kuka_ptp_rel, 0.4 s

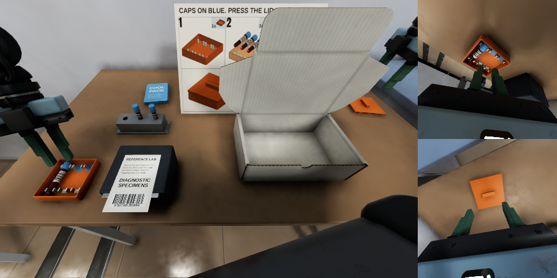R joints 137 63 -81 43 -100 106 -87, 534 -663 900, 0 0 -100, -92 39 0, 64. L joints 144 41 -106 89 -57 103 -119, 498 245 867, -42 -3 -91, 22 -97 -7, 20. Torso joints 255. Base. Head -15 50. Camera 233 -20 1151, 62 -17 -77, -26 -97 0

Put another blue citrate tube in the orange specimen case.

R: PTP_REL {A1 0.15, A2 0.03, A3 0.02, A4 0.01, A5 -0.04, A6 0.10, A7 -0.03}
L: PTP_REL {A1 0.39, A2 0.64, A3 -2.17, A4 -0.31, A5 6.68, A6 -9.66, A7 34.29}
SET_torso({t1 -0.8})
